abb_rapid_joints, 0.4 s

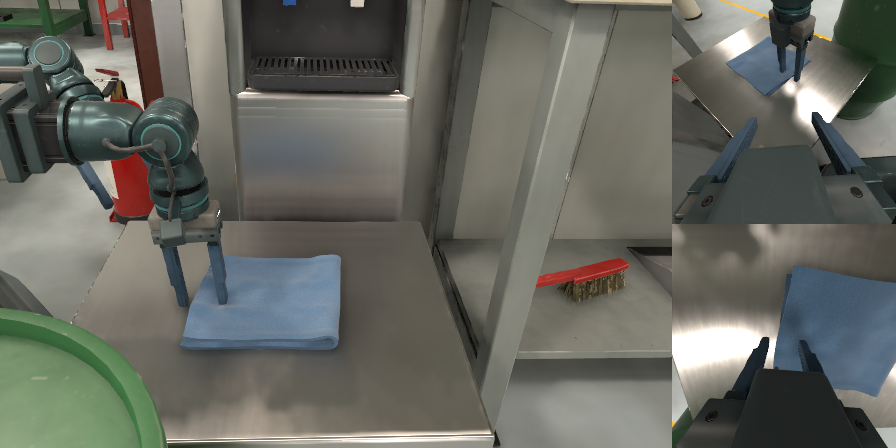R joints 43 2 8 0 -86 -88, 359 -463 445, 5 -5 -100, 70 -71 7, 43. L joints -38 7 14 43 -61 -63, 381 -274 530, 0 -77 -64, -100 0 0, 80. Torso joints 194. Camera 56 -971 909, 64 57 -52, 68 -74 3
T_ROB_R: MoveAbsJ [43.4,2.2,7.9,0.0,-86.2,-88.3], vmax, fine, tool0;
T_ROB_R: g_MoveTo 42.6;
T_ROB_L: MoveAbsJ [-38.5,6.9,14.0,42.8,-61.4,-62.9], vmax, fine, tool0;
T_ROB_L: g_MoveTo 80.0;
Set_torso [193.8];

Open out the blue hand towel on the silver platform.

T_ROB_R: MoveAbsJ [43.3,3.4,9.1,-0.3,-86.7,-88.1], vmax, fine, tool0;
T_ROB_R: g_MoveTo 39.6;
